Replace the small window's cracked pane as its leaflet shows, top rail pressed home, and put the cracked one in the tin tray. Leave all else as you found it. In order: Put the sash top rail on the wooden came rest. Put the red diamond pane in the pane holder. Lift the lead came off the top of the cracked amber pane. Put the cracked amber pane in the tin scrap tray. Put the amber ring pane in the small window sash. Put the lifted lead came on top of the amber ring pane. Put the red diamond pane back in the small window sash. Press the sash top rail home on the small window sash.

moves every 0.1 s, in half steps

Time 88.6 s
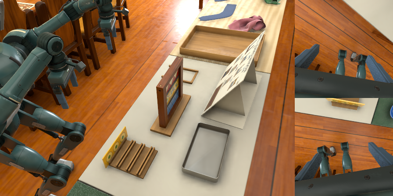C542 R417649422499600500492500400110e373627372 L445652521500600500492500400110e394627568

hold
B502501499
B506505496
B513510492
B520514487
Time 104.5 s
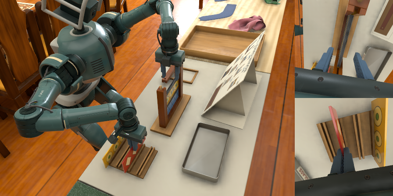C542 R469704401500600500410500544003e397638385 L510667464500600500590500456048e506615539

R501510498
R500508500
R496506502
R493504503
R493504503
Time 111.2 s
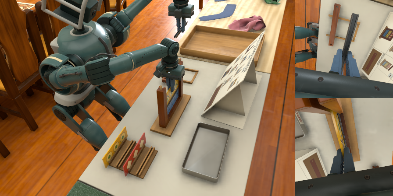C542 R511686464500600500410500544004e451621420 L529652535500600500590500456010e502621602

hold
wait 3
R500480500
R500458500
R500444500 L499498502
R500440500e489474510
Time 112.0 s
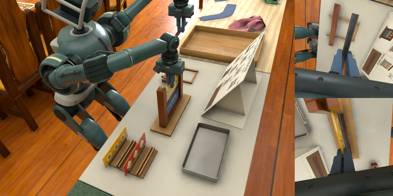C542 R511680463500600500410500544003e449618421 L529652535500600500590500456010e502621602

R499438502e490472512
R499440502e491474513
R500440500
R500438500
R500440500
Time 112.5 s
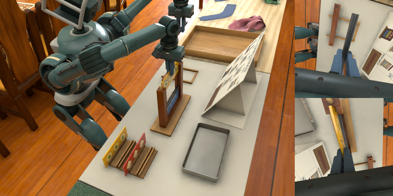C542 R511663463500600500410500544003e447611425 L529652536500600500590500456010e502621602

R500438500
R498430499
R500424493
R504438464498500496500
R508458429496500492500
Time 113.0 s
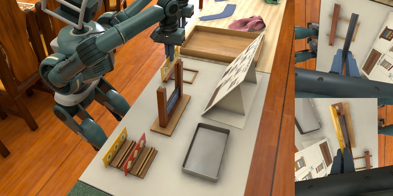C542 R511643460501600499410501544003e445606429 L529652536500600500590500456010e502621602

R510480404495500489500
R510496397495498489500e471504457
R513504396495498489500e471508457
R516508398494500487500e474512459
R521522402493500486500
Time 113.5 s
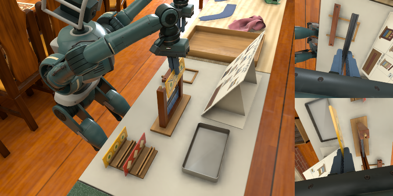C542 R514642433512599495411513543003e438608418 L529652536500600500590500456010e502621602

R529538409493498486500
R537554422494498487500
R542568436494498487500
R546578451493498486500
R549584462494500487500
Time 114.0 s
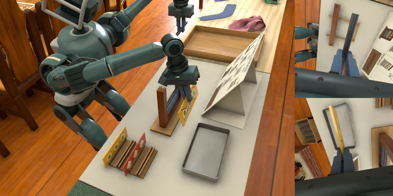C542 R524658412524596489412527540003e438617409 L529652536500600500590500456010e502621602

R549586470494500487500
R549586470494500487500
R549584470496498488500
R549584472496498488500e523542501
R546584473494500487500e524540504
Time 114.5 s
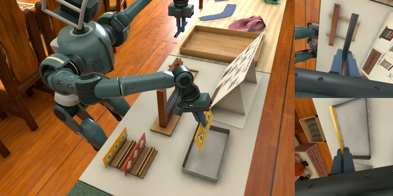C542 R537682403535593485416538538003e444630407 L529652535500600500590500456010e502621602

R544576476493500488500
R535558480497500491500
R523538487497500493500
R512518496
R504506501
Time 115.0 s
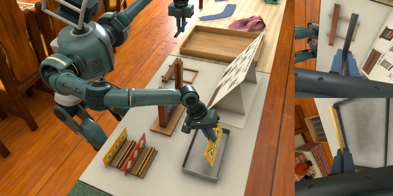C542 R545696399541589481418545536003e448638409 L529652535500600500590500456010e502621602

hold
hold
hold
R503516499
R506534494
R509546494
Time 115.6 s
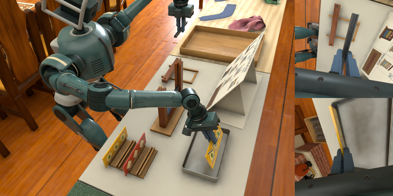C542 R546700398541589481418545536003e449640409 L529652536500600500590500456010e502621602

R509546494
R508538496
R507528497501500498500
R507520497
R507516497500500500515
